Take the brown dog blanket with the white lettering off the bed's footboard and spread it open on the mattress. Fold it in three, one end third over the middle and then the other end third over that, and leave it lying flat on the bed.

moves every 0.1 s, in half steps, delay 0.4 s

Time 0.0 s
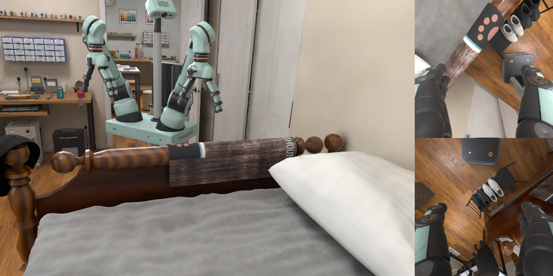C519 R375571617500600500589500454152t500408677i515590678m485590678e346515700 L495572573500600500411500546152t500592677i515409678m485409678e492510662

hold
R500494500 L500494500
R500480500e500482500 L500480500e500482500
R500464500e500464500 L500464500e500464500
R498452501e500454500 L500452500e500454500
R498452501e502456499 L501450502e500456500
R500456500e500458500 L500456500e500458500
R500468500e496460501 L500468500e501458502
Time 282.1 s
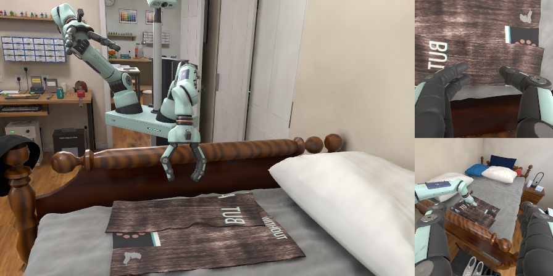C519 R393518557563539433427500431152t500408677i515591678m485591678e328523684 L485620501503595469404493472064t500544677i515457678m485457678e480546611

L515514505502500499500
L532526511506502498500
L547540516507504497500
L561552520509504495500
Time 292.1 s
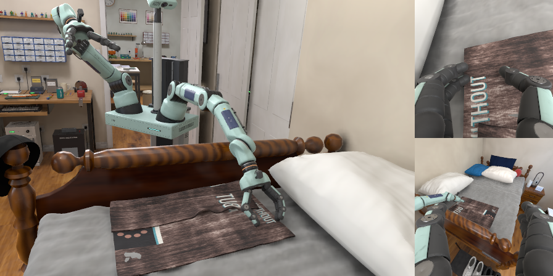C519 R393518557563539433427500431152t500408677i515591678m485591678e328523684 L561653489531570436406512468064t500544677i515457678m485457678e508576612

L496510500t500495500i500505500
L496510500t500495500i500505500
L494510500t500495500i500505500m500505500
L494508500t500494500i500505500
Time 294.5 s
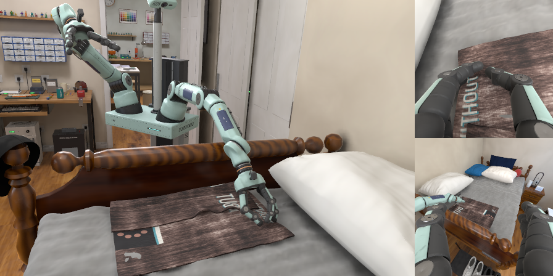C519 R393518557563539433427500431152t500408677i515591678m485591678e328523684 L557653488532569435406513468020t500513677i515491678m485451678e505575611

L485456534505500509500t500483491i500514493m500515498
L485452544506500510500t500475484i500522488m500523496
L483458551510500509500t500500501i500502500m500500501
L481470557514500508500t500506502i500498500m500495502
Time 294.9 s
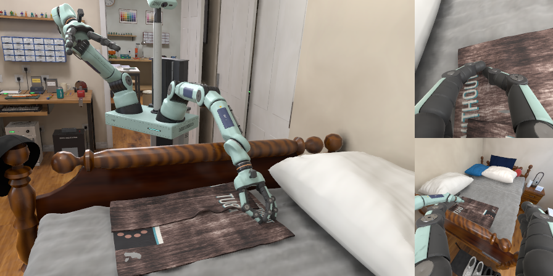C519 R394518556563539433427500431152t500408677i515591678m485591678e328523684 L556652490531570436406512468012t500507678i515495679m485451678e505571611

L478484560516500509500m500495502
L480498561516500509500m500504500
L482508558518500508500
L485516551520500507500m500505500e510482515
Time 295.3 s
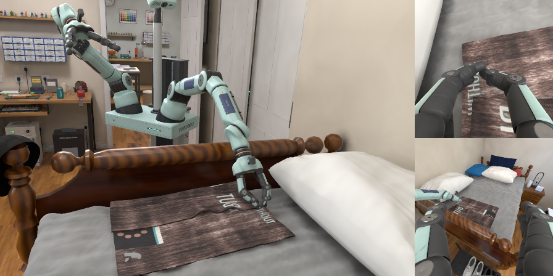C519 R394518557563539433427500431152t500408677i515591678m485591678e328523683 L552643499527575440406508468001t500503675i515495679m485464677e507554616

L488520541518500508500m500505500
L493520533515500507500m500505500
L495514521510500505500m500505500
L497508510m500505500
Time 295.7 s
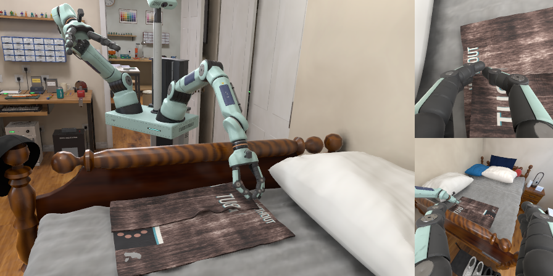C519 R394518557563539433427500431152t500408677i515591678m485591678e328523683 L548643512522583449405506469006t500508676i515493678m485464678e507543621

Lm500505500
L500500500m500505500
Lm500505500
L502498499t500507500i500493499m500513500
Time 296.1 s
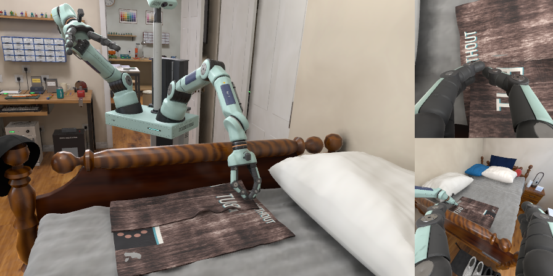C519 R393518557563539433427500431152t500408677i515591678m485591678e328523684 L547646518519588457405505469004t500508676i515493678m485470678e509542622

L505498492t500511500i500490500m500508500
L510496481499500498500t500513500i500487500m500502500
L517492466499500496500t500513500i500487500m500494500
L523488453498500494500t500512500i500487500m500490500
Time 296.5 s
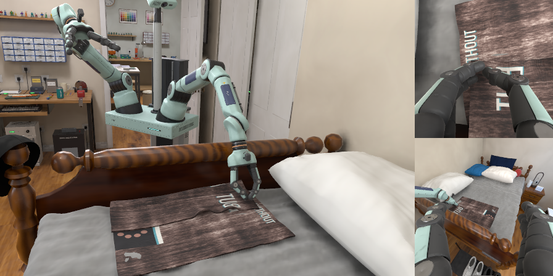C519 R393518557563539433427500431152t500408677i515591678m485591678e328523684 L547647518519588457405505469001t500508676i515493678m485476678e509543622

L525488448496500495500t500512500i500488500m500488500
L527490447494500496500t500511500i500488500m500488500
L526494451492500495500t500511500i500488500m500488500
L522500455491500493500t500512500i500488500m500488500
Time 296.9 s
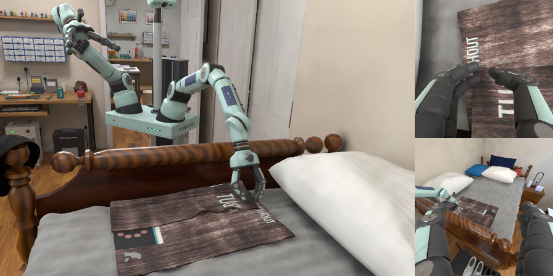C519 R393518557563539433427500431152t500408677i515591678m485591678e328523684 L550645513520588457405507469021t500523676i515479678m485479678e509546620

L517508459486502492500t500510500i500490500m500490500
L515514462484502491500
L516518464481500490500m500497500
L512520465481500490500
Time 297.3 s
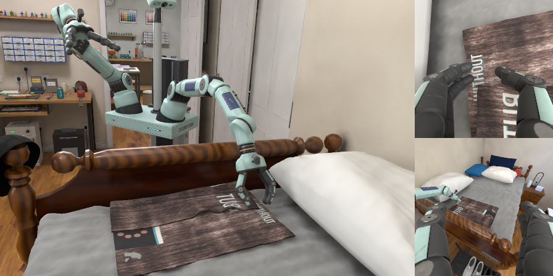C519 R393518557563539433427500431152t500408677i515591678m485591678e328523684 L555644502523585453405509469049t500536676i515465678m485465678e509559615

L509516473485500493500
L506510483490500495500
L505504492
hold
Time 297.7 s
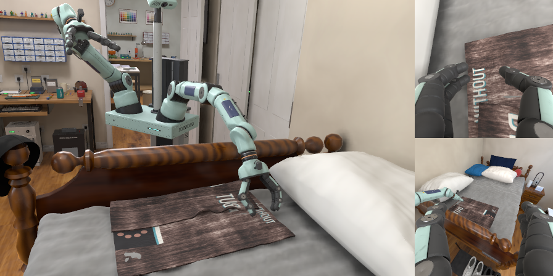C519 R393518557563539433427500431152t500408677i515591678m485591678e328523684 L559647494528578444406511469064t500544676i515457678m485457678e508568613

L499506498497500499500
L499512498
L501518497497500499500
L501522497497500497500
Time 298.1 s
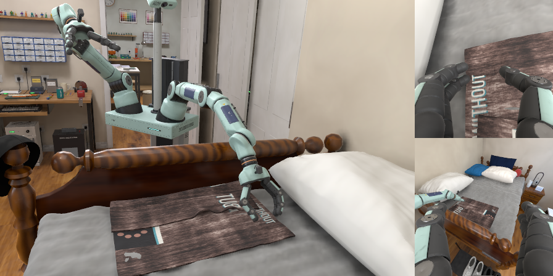C519 R393518557563539433427500431152t500408677i515591678m485591678e328523684 L560649490530574439406512468065t500545676i515457678m485457678e508573612

L501518497
L499514498497500499500
hold
hold
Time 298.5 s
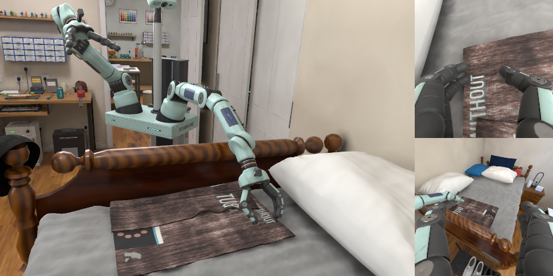C519 R393518557563539433427500431152t500408677i515591678m485591678e328523684 L560652490531572438406512468065t500545676i515457678m485457678e508575612

hold
Lt500497500i500503500m500504500
Lt500495500i500505500m500505500
hold
